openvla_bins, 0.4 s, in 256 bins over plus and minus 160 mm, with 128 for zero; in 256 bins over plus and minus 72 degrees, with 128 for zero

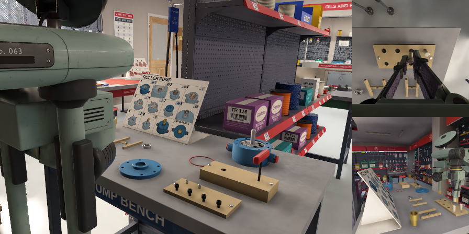R -449 34 1099, -3 97 24, -79 -17 59, 12. Base. Camera 399, 3 -97 -24

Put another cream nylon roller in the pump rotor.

185 105 114 128 120 126 0 128 128 128
